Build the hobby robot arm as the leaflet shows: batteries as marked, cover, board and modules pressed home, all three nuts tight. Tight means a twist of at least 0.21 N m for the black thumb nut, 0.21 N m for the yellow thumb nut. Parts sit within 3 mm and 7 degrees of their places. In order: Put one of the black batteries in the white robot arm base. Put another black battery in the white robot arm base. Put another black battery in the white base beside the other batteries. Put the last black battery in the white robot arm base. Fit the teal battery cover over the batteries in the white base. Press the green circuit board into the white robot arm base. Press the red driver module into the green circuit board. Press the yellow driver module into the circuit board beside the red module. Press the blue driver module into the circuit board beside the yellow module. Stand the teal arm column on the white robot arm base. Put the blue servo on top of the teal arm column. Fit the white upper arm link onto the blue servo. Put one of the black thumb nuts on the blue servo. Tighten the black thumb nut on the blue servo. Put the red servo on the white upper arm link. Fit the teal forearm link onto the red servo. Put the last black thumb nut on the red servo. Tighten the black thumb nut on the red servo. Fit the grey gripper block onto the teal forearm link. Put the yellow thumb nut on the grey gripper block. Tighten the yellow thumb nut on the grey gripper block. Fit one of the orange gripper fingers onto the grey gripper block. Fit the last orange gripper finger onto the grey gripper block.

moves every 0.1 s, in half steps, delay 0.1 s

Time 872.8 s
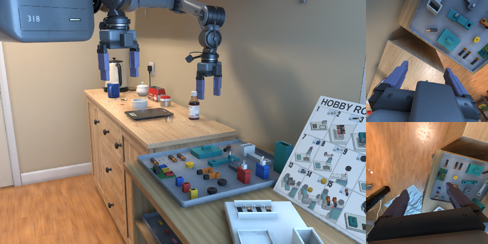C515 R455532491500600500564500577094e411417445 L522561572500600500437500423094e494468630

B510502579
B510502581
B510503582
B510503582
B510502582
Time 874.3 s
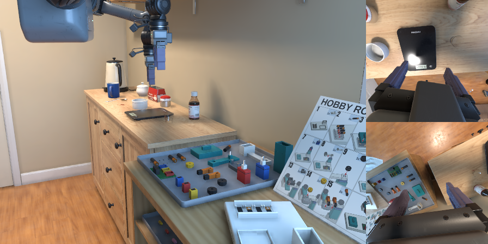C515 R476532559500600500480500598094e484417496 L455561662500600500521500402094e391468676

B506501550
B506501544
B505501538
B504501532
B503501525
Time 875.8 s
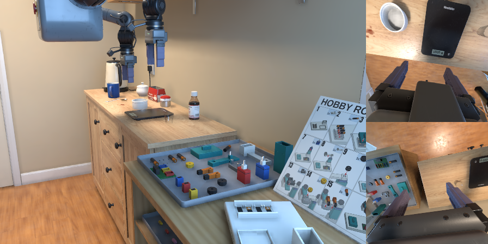C515 R471531576500600500458500591094e494416520 L428560672500600500542500409094e359468671

R500452500e500456498 L500452500e500454500
R500446500e499452494 L500448500e500448500
R500454500e498456499 L500454500e500454500
R500460500e500460502 L500460500e500460500
R500466500e501462504 L500464500e500464500
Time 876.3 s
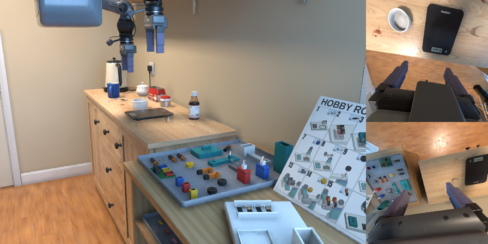C515 R471518576500600500458500591094e494404519 L428547672500600500542500409094e359455671

R500476502e502470508 L500476500e500472500
hold
hold
hold
hold
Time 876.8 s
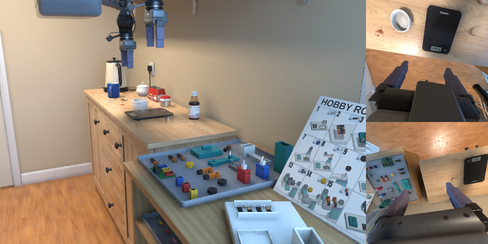C515 R471514577500600500458500591094e494398520 L428543672500600500542500409094e359450672

hold
R505518488500510500500
R513542476500522500500
R520566462500534500500
R524584453500544500460
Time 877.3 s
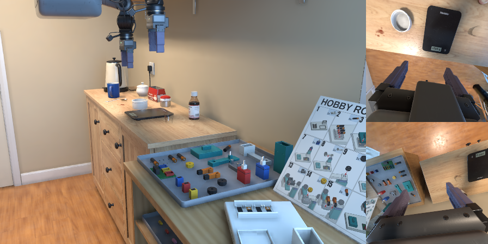C515 R473520573500600500469500595094e496401520 L428543672500600500542500409094e359450671

R526596446500550500460
R530598445500552500460
R530600444500552500500
R530602444502552500500e558600468
R530600445502552500460e568632439
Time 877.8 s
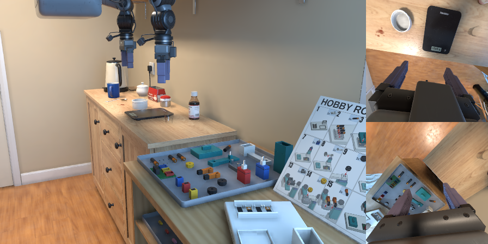C515 R481548558499600500517500599072e510420518 L428543672500600500542500409094e359450671

R530600444500552500460e562650417
R530602444500554498500e543646412
R532602443500554498500e523626414
R532602443500552500500e507618410
R532600445502552500500e497596418
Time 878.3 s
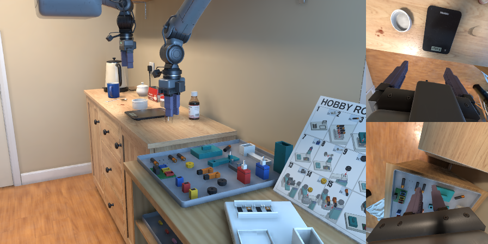C515 R489576542499600500563501577025e523457497 L428543672500600500542500409094e359450671

R528596446501550498500e489584427 L500498500
R526586453500544498500e482578432
R520566462500534500500e484552452
R515542476502522500500e490526474
R508520490502512500500
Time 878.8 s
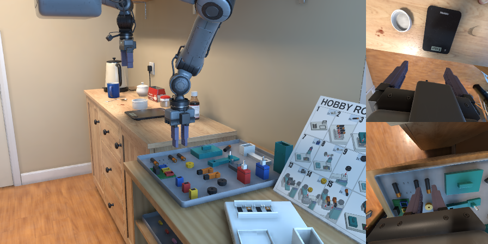C515 R496599529500600500589500546025e520480479 L428543672500600500542500409094e359450671

R501506498
hold
hold
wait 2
R500516500
R500532500500498498500
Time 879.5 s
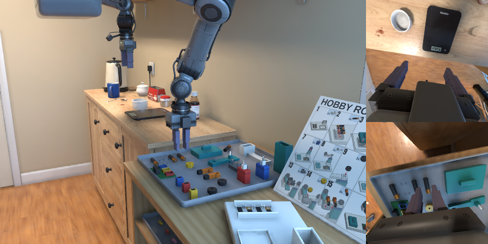C515 R496600528500600500590500543025e519481477 L428543672500600500542500409094e359450671

R498536500
R498530500
R500516500
hold
hold
